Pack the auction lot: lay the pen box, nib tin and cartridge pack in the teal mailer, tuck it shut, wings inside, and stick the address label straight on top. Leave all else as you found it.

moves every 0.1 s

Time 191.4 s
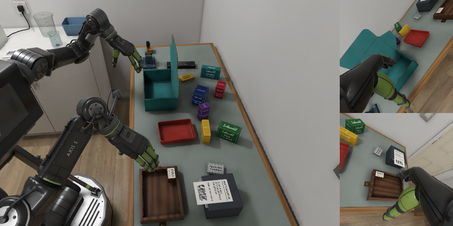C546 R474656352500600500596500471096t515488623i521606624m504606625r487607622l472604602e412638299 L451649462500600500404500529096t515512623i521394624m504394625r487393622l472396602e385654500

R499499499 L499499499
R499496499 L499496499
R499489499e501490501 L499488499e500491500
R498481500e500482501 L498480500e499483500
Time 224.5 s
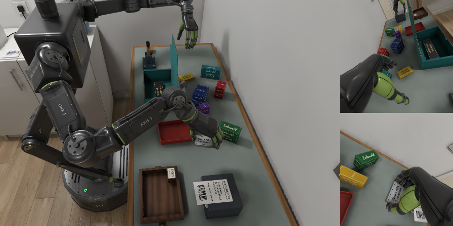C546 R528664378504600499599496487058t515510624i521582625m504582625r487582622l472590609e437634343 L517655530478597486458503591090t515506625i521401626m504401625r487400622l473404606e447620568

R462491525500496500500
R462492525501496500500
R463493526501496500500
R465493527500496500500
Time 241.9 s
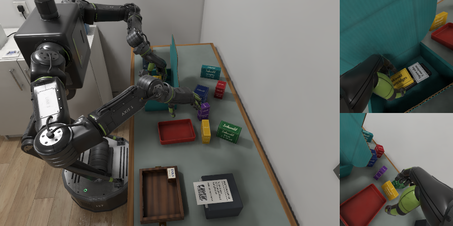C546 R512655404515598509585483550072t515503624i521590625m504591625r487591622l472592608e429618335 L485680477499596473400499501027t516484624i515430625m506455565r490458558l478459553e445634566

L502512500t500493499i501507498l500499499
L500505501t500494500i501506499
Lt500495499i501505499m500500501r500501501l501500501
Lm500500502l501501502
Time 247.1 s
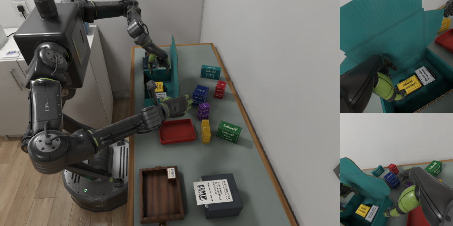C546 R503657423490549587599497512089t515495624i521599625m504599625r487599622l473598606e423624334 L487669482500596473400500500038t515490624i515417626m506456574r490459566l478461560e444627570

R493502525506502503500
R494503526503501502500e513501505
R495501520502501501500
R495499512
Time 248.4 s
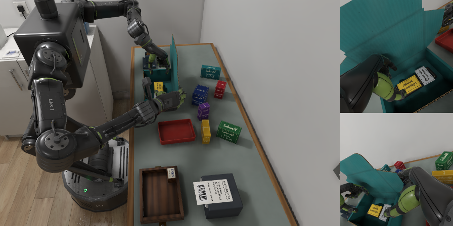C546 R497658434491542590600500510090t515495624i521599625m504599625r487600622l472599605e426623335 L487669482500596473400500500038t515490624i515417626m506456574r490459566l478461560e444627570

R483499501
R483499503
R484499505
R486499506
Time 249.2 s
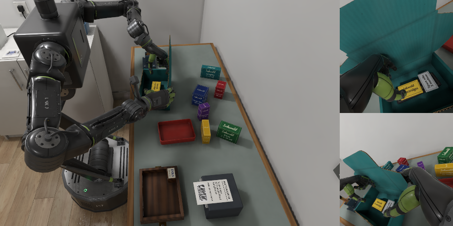C546 R487658436490542590599500511090t515495624i521599625m504599625r487600622l472599605e422620333 L487669482500596473400500500038t515490624i515417626m506456574r490459566l478461560e444627570

hold
hold
hold
Ri500499501 L498501500502501500500t500502500i500498500
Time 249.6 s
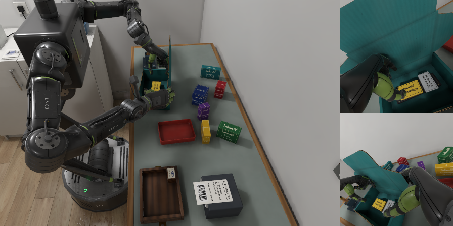C546 R487658436491542590599500510090t515495624i521599625m504599625r487600622l472599605e422620333 L487669482500596473400500500038t515490624i515417626m506456574r490459566l478461560e444627570

L496505500504501499500t500507500i500493500
L491510499508502499500t500507500i500493500
L488515499511502499500t500506500
Ri500499500 L491521499509502499500t500505500i500496500
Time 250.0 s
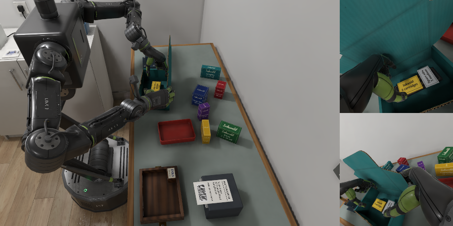C546 R487658436491542590599500510090t515495624i521599626m504599625r487600622l472599605e422620333 L484673482500599484400501502048t515496625i515410626m506456574r490459566l478461560e446628567

L494527500506501500500t500504500i500496500e503509493
L497530501503501500500i500497500
Ri500500499 L500530501
L500528500t500501500
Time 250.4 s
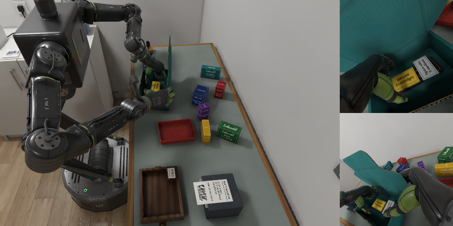C546 R487658436491542590599500510089t515495624i521598626m504599625r487600622l472599605e422620333 L483686482500599490400500504054t515500625i515406626m506456574r490459566l478461560e446633565

Ri500501500 L499523500
Ri500501500 L499516500
L499510501
L499504501
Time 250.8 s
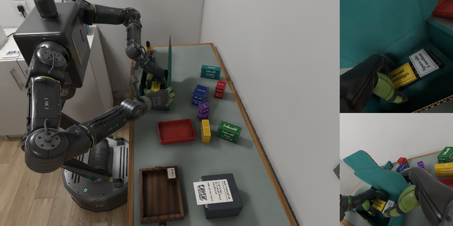C546 R487658436491542590599500510090t515495624i521599625m504599625r487600622l472599605e422620333 L483694482501599490400501504055t515501624i515406626m506457574r490459566l478461560e445638564

L499504501
hold
L498504501
hold
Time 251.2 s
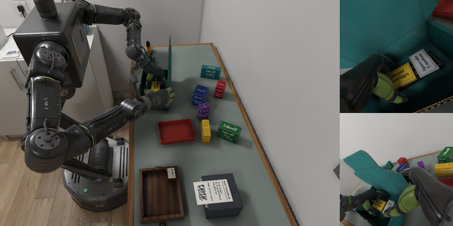C546 R487658436491542590599500510090t515495624i521599625m504599625r487600622l472599605e422620333 L483694482501599490400501504055t515502624i515406626m506457573r490459566l478461560e445638564

Lm499500502
Lt501498500
R498500500 Lm499500503
R497501498
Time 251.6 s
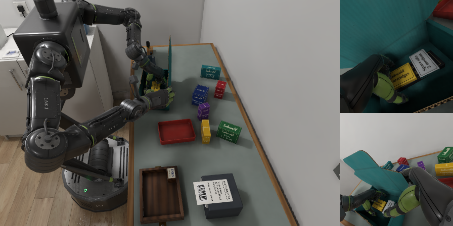C546 R487658436491542590599500510090t515495624i521600625m504599625r487600622l472599605e422620333 L483694482501599490400501504055t515502624i515406626m506457573r490459566l478461560e445638564

R496503495 Lm500499503
R496503494
R496504493e492501498 Le499502501
R495505492i500499501e489506497 Lm501499502e499502501
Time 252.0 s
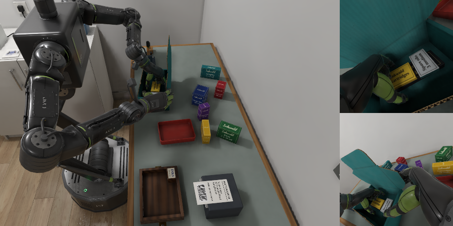C546 R485660434492542590600500509090t515495624i521600625m504600625r487600622l472599605e420619332 L483694482501599490400501504055t515501624i515406626m506457574r490459566l478461560e445638564

R491504495i500498501e489504498 Le499502501
R488501500m500499500
R488499503501498500500 Lt501498501m500499503
R489499505i500497500m501498500e500494499 Le500502500
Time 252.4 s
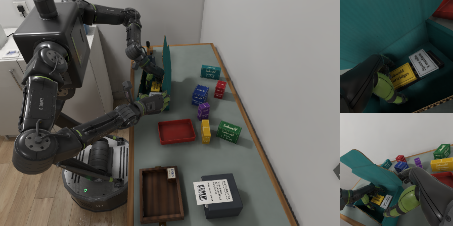C546 R481661433491542590600500510091t515495624i521600625m504600625r487600622l472599605e416619331 L483694481501599490400501504055t514501624i515406626m507457574r490459566l478461560e445638564

R491499505
R494499504m501498500e503495500 Le499502499
R496500504m500498500 Lt502497500
Ri500497501
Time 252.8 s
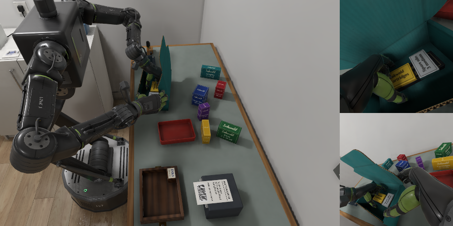C546 R479662433491542590599500510090t515495624i521600625m504600625r487600622l472599605e416617331 L483694481501599490400501504055t514501625i515406626m507457574r490459566l478461560e445638564

hold
Ri500496501 Lm499500503
Rm500498501 Lt502498500
R498499503e503496500 Le500502500
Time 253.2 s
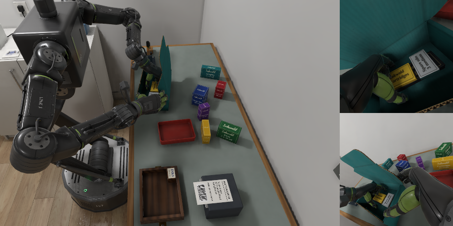C546 R479662433491542590599500510090t515495624i521599625m504599625r487600622l472599605e416617331 L483694481501599490400501504054t515501624i515406626m506457574r490459566l478461560e445638564

R497500503
R495501502i501497501m500498500 L499504502
R493504500
R490505500 Lm500499502
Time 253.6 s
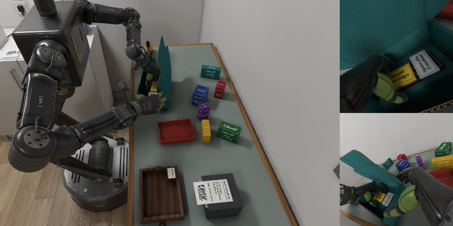C546 R478662433491542590599499510090t515495624i522599626m504599626r487600622l472599605e416616331 L483694481501599490400501504054t516500624i515406626m506457574r490459566l478461560e445638564

R488504504
R488502507
R489501510 Lm500499503
R491500511i499496501e502505501 Lt500499501
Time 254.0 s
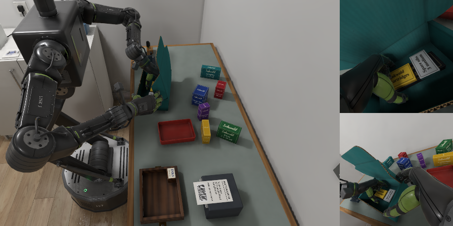C546 R474664435491541591599500510090t515495624i522600625m504598625r487600622l472599605e416616331 L483694481501599490400501504054t516500624i515406626m506457574r490459566l478461560e445638564

R493500511i499495501m499500500
R494500509m500501500
R497499507m500502500
Ri499495500 Lm500499502
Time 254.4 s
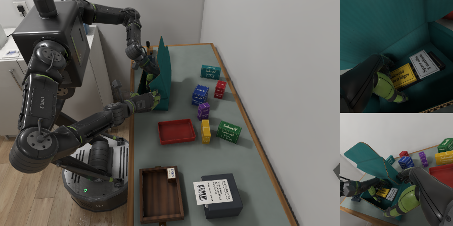C546 R472664438491542590600500510089t515495624i521600625m504598626r487600622l472599605e417617331 L483694481500599490400501504053t516500625i515406626m506457574r490459566l478461560e445638564

hold
Lt499500500
R498499502i500496501
Lt499500499
R498499504i501496501 Lm501499502
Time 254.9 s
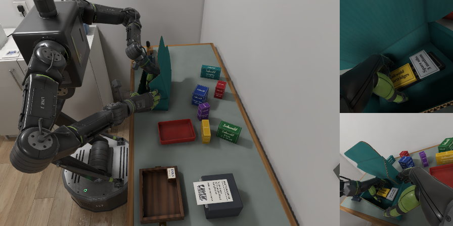C546 R472664438491542590600500510090t515495624i520599625m504599626r487600622l472599605e417617331 L483694481500599490400501504054t515500625i515406626m506457574r490459566l478461560e445638564

R498500506i501496501 Lt499501499
R497499509
R497498512 Lm500499503
R497499515
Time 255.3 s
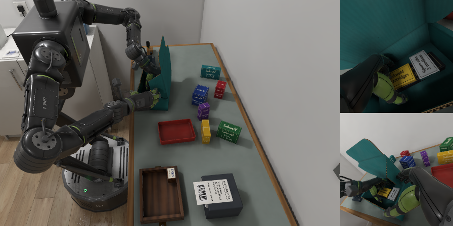C546 R471664440491542590600500510090t515495624i521599625m504599626r487600622l472599605e419618332 L483694481501599490400501504055t515501624i515406626m507456574r490459566l478461560e445638564

R498499516
R500498516
R502498514i501498501
R502498511i501499501 Lt500500501
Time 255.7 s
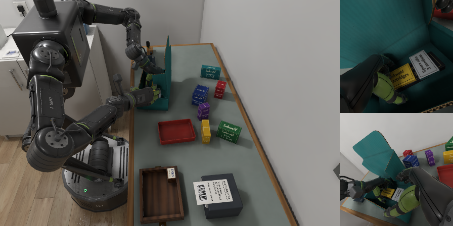C546 R471663446491542590599500510088t515495624i521596626m504599626r487600622l472599605e425621334 L483694481501599490400501504055t515501624i515406626m507456574r490459566l478461560e445638564

R501499508i501501501 Lm499500502
R500499505i501501500
Ri501501500
Ri501501499
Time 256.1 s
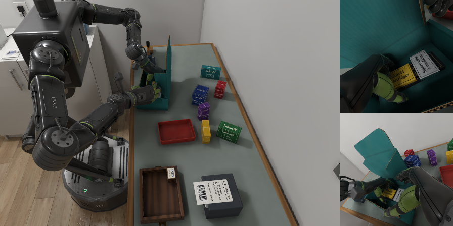C546 R472663448491542590599500510088t515495624i521597627m504599626r487600622l472599605e427621335 L483694481500599490400501504054t515500625i515406626m506456575r490459566l478461560e445638564

Ri500502499
Ri500502499
Ri500502499
R500499502i500502499 Lt499501499
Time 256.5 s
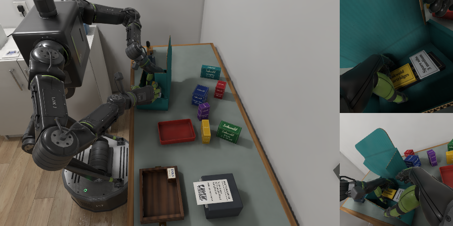C546 R472663448491542590599500510089t515495624i521598625m504599626r487600622l472599605e427621335 L483694481500599490400501504054t515500625i515406626m506456575r490459566l478461560e445638564

Ri500502499
Ri500503500
hold
Ri500502500
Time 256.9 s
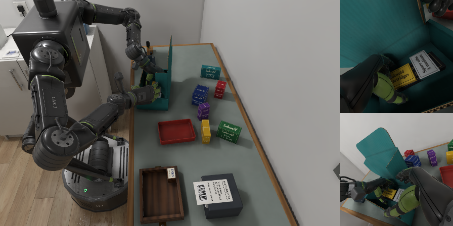C546 R472663448491542590599500510090t515495624i521600626m504599626r487600622l472599605e427621335 L483694481501599490400501504055t515501624i515406626m506457574r490459566l478461560e445638564

R500500501
Lm500500501
R500498502e504496501
R500497503
R500496505
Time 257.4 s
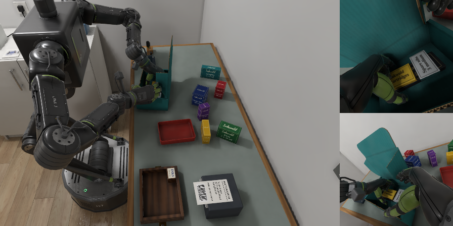C546 R472663448491542590599500510090t515495624i521600625m504599626r487600622l472599605e428620335 L483694481501599490400501504055t515501624i515406626m506457574r490459566l478461560e445638564

R500495507
R502496507e510496504 Lt499500501
R503498506
R503498504
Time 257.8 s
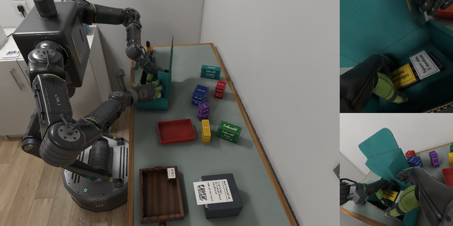C546 R473662451491542590599500510090t515495624i521600625m504599626r487600622l472599605e432619337 L483694481501599490400501504055t515501625i515406626m506457574r490459566l478461560e445638564

R501499503i500500499 Lt499500500
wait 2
Ri501500500
hold
Ri501500501
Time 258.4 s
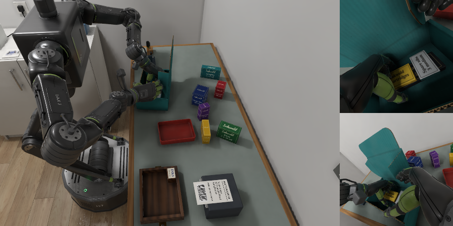C546 R474662451491542590599500510089t515495624i521599625m504599626r487600622l472599605e432619337 L483694481500599490400501504054t515501625i515406626m506457574r490459566l478461560e445638564

R499499499
R497500496 Lt499499499
R495500491i500501500
R493500487i500502500
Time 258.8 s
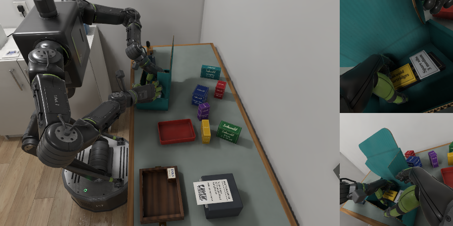C546 R473662448491542590599500510089t515495624i522598626m504599626r487600622l472599605e429619336 L483694481501599490400501504055t515501624i515406626m506457574r490459566l478461560e445638564

R495499484 Lm499499501
R497499483
R500500485
R502500488
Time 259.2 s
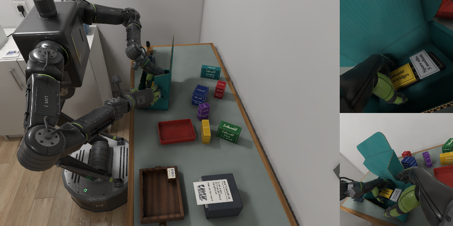C546 R471662441491542590599500510090t515495624i521600626m504599626r487600622l472599605e420617332 L483694481501599490400501504054t515500624i515406626m505456574r490459566l478461560e445638564

R502500492
R502500495i500499500
Lt499500501
Lt500500501m501500502
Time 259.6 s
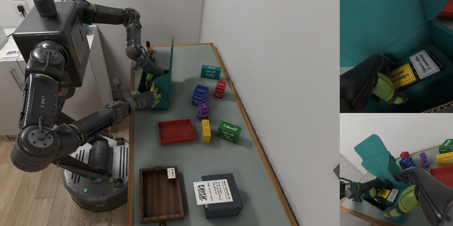C546 R473662438491542590599500510090t515495624i521599626m504599626r487600622l472599605e418616331 L483694481500599490400501504054t515500624i515406626m505456574r490459566l478461560e445638564

hold
Lm501501502
hold
R500499500 Lm500500501
R501498498
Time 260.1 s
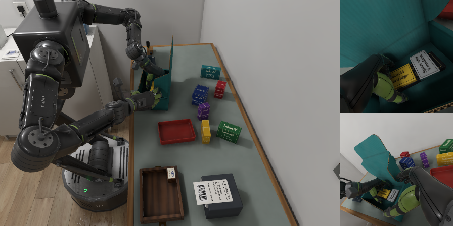C546 R473662438490542590599500510090t515495624i521599626m504599626r487600622l472599605e418616331 L483694481500599490400501504054t515501625i515406626m506457575r490459566l478461560e445638564

R504498494
R507499491
R509499491
R509498493
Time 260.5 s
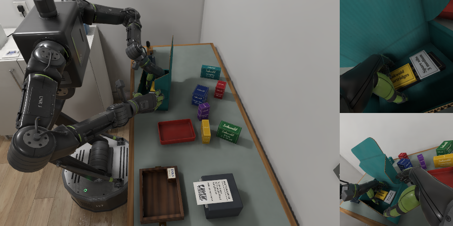C546 R476662434490542590599500510090t515495624i521599626m504599626r487600622l472599605e416616331 L483694481500599490400501504054t515501625i515406626m506457574r490459566l478461560e445638564

R508499496e497506500 Le498503501
R505500498
R505501497e496508501
R505499497e494510500
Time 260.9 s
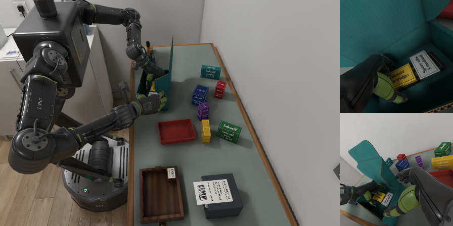C546 R479662433491542590599500510090t515495624i521599626m504599626r487600622l472599605e415619331 L483694481500599490400501504054t515501625i515406626m506457574r490459566l478461560e445638564

R503499498
R502499498
Lt500500499
Lm500499500
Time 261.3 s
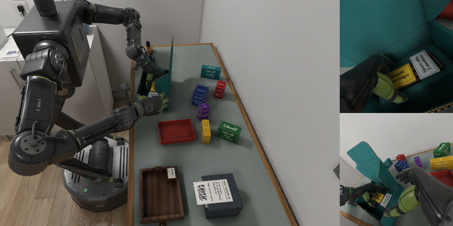C546 R480662431490542590599500510090t515495624i521599626m504599626r487600622l472599605e413620331 L483694481500599490400501504054t515501625i515406626m506457574r490459566l478461560e445638564

hold
Lm500500501
R500499501
R501499501 L500503502 B499500500
R503499502 L502503503 B497500500
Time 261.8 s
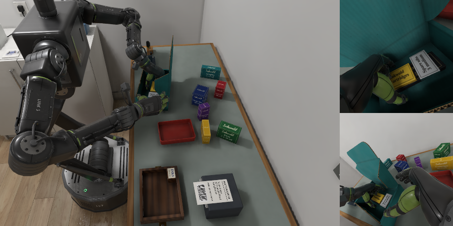C546 R480662431490542590599500510090t515495624i521599626m504599626r487600622l472599605e413621331 L483694481500599490400501504055t515501624i515406626m506456574r490459566l478461560e444638564

R504499502 L504503503t500500501 B494500500
R506499502 L505503503 B492500500
R507499502 L506503503t500499501 B491500500
R509499502 L508504503 B490500500
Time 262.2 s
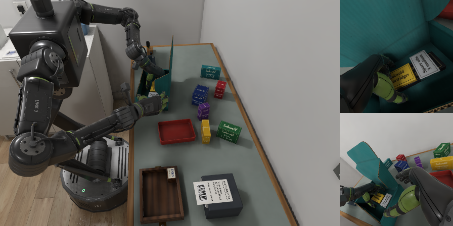C546 R480662432490542590599500511090t515495624i521599626m504599626r487600622l472599605e412622331 L483694481500599490400501504054t515501625i515406626m506457574r490459566l478461560e442638563

R511499502 L510504503 B488500500
R513499502 L511504503 B486500500
R513499502 L512504503 B485500500
R513499502 L512504503t500496500i500504500m500499500l500500499 B485500500
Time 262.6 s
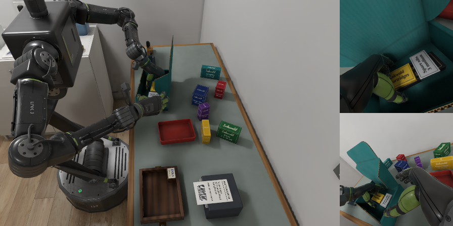C546 R480662432490542590599500511090t515495624i521599626m504599626r487600622l472599605e410626332 L483694481500599490400500504054t515501625i515406626m506457574r490459566l478461560e437637562

R514499502 L513504503t500492501i500508501m500500497r500500498l500500498 B485500500
R514499502 L513504503t500489501i500511501r500500497l501500497 B484500500
R515499502 L513504503t500491501i500506501m500500497e503497497 B484500500
R514498503 L513504504t501494500i501504500m500500497r500500497l501499497 B485500500
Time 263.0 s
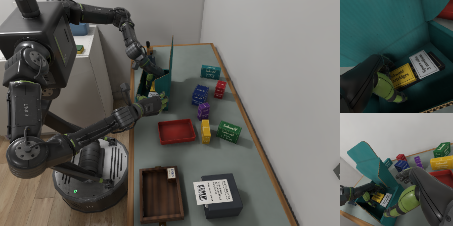C546 R480662431490542590599500511090t515495624i521599626m504599626r487600622l472599605e407630334 L483694481500599490400501504050t514499625i515411626m506456571r490459563l479461557e431635560

R514499502 L513504503t501496500i501501500m500500497r500500497 B485500500
R513500502 L513504503t500498500i500499500m500500497l500500498 B486500500
R512499502 L511504503t500499500i500498500r500499499l500500499 B487501500
R511499502 L510504503i500497500m500500501r500499500 B489501500
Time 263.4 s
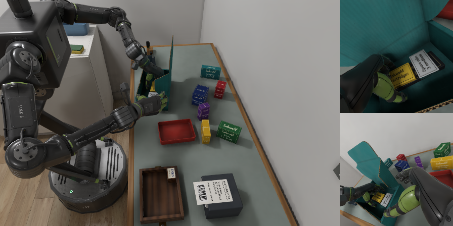C546 R479662431490542590599500511090t515495624i521599626m504599626r487600622l472599605e404633335 L483694481500599490400501504050t515498625i515411626m506456568r490459560l479460555e427635558

R509499502 L508504503t501500500r500500501l500500501 B490500500
R507498501 L507504503t500501500m500500502r500500502l500500502 B492500500
R506499501 L505504502i500498499m500500502r500500502 B493500500
R504499502 L503504502m500500503r500500502l500501502 B495500500
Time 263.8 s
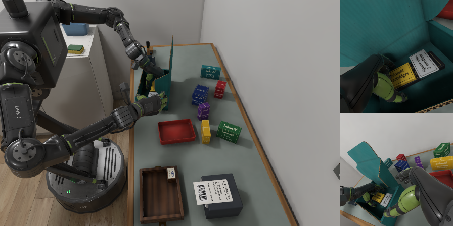C546 R479662431490542590599500511090t515495624i521599626m504599626r487600622l472599605e403635337 L483694482500599490400501504051t515498625i515409626m506456569r490459562l479460556e424634556

Lt500501500
Lt500503500i500498500m500501504r500501503l500501503
Lm500500503r500500502l500500502
L498504502t500503500m500500504r500500502
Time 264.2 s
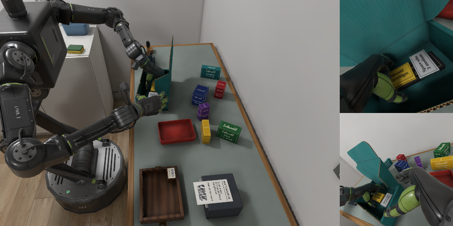C546 R480662432490542590599500510090t515495624i521599626m504599626r487600622l472599605e402635337 L483694481500599490400501504053t515499625i515406625m506457572r490460565l478461559e423634556

Lt500503500
Lm500499504
hold
hold
